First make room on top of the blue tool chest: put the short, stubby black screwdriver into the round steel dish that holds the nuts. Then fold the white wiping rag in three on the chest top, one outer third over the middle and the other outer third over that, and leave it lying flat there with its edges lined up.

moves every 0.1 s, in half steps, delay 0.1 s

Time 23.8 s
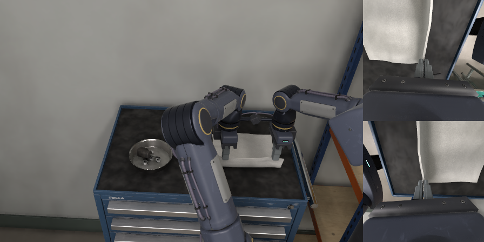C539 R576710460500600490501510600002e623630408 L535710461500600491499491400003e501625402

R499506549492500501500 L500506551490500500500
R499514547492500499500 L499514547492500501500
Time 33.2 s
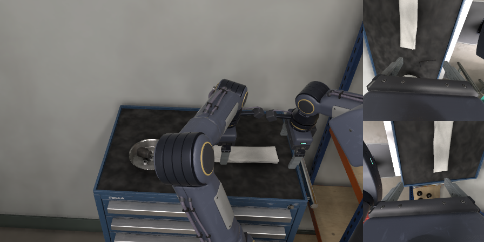C539 R579682440499599517501483599110e635613377 L528682445500598517499517402110e498614363

L499494496496500501500
hold
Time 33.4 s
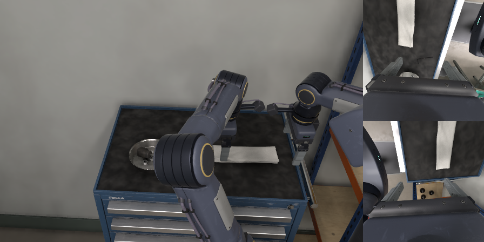C539 R579680440500599515501485599110e635613377 L528680444500599516499516401110e498614363

R501500496
hold
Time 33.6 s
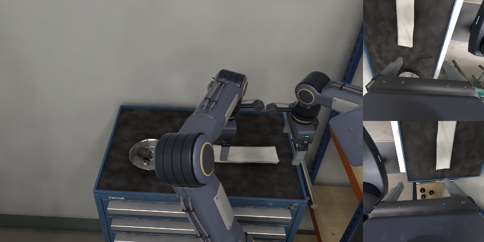C539 R579680440500599515501485599110e635613377 L528680444500599515499515401110e498614364

hold
hold
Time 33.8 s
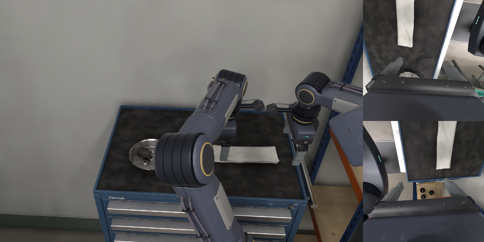C539 R579680440500599515501485599110e635613377 L528680444500599515499515401110e498614364

hold
hold
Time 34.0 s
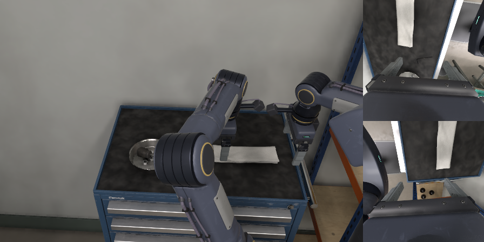C539 R579680440500599515501485599110e635613377 L528680444500599515499515401110e498614364

hold
hold
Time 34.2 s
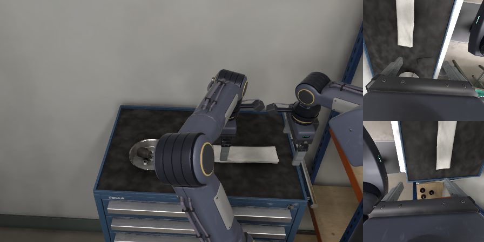C539 R579680440500599515501485599110e635613377 L528680444500599515499515401110e498614364

hold
hold
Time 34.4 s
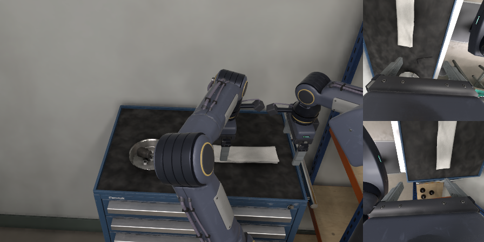C539 R579680440500599515501485599110e635613377 L528680444500599515499515401110e498614364

done
